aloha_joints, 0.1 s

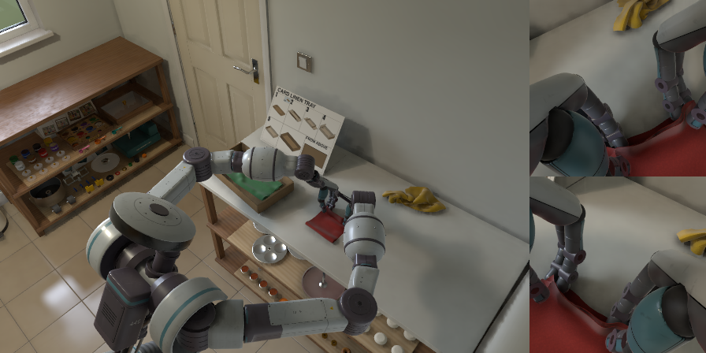R joints 113 41 -78 80 81 -66 33, 886 -166 829, -28 20 -94, 95 20 -24, 0, tips 21 48 153, 30 68 155, 6 67 154. L joints 119 23 -87 77 75 -64 55, 886 -56 830, -27 -22 -94, -96 13 24, 7, tips 21 -45 153, 30 -71 154, 6 -72 154. Torso joints 310. Base. Camera -128 -816 2293, 47 53 -71, 71 -70 -6
[2.071, 0.401, -1.519, 1.343, 1.313, -1.120, 0.956, 0.06, 0.021, -0.045, 0.153, 0.030, -0.071, 0.154, 0.006, -0.072, 0.154, 1.974, 0.713, -1.361, 1.395, 1.416, -1.155, 0.573, 0.00, 0.021, 0.048, 0.153, 0.030, 0.068, 0.155, 0.006, 0.067, 0.154, 0.310, 0.000, 0.000, 0.000]

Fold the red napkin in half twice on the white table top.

[2.071, 0.397, -1.515, 1.329, 1.317, -1.119, 0.944, 0.14, 0.021, -0.040, 0.153, 0.030, -0.076, 0.155, 0.006, -0.077, 0.155, 1.975, 0.707, -1.359, 1.384, 1.417, -1.156, 0.566, 0.04, 0.022, 0.045, 0.153, 0.030, 0.071, 0.154, 0.006, 0.071, 0.154, 0.310, 0.000, 0.000, 0.000]
